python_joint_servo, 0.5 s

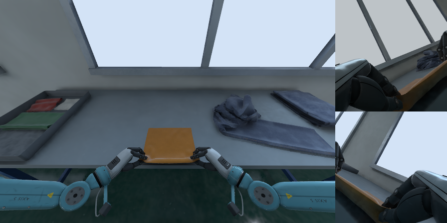R joints 77 64 -120 130 -67 -42 141, 417 -113 47, 41 60 -69, 68 31 67, 0, tips 16 37 126, 22 51 126, 4 51 126. L joints 77 62 -121 130 -66 -43 139, 415 102 47, 40 -61 -69, -68 31 -67, 0, tips 15 -38 126, 21 -51 126, 6 -50 125. Torso joints 237. Base. Head 0 40. Camera 182 0 501, 77 0 -64, 0 -100 0
right.servo_j([1.336, 1.125, -2.092, 2.270, -1.178, -0.727, 2.454])
right.gripper.move(0.000)
right.move_thumb(0.016, 0.037, 0.126)
right.move_index(0.022, 0.051, 0.126)
right.move_middle(0.004, 0.051, 0.126)
left.servo_j([1.349, 1.086, -2.111, 2.275, -1.145, -0.756, 2.426])
left.gripper.move(0.000)
left.move_thumb(0.015, -0.038, 0.126)
left.move_index(0.021, -0.051, 0.126)
left.move_middle(0.006, -0.050, 0.125)
torso.move(0.237)
base.move(0.000, 0.000, 0.000)
head.move(0.000, 0.699)

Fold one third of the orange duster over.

right.servo_j([1.333, 1.124, -2.093, 2.267, -1.183, -0.730, 2.457])
right.move_thumb(0.016, 0.057, 0.119)
right.move_index(0.020, 0.038, 0.121)
right.move_middle(0.005, 0.045, 0.123)
left.servo_j([1.185, 1.119, -1.919, 2.274, -1.133, -0.676, 2.367])
left.move_thumb(0.018, -0.072, 0.110)
left.move_index(0.019, -0.029, 0.115)
left.move_middle(0.005, -0.041, 0.120)
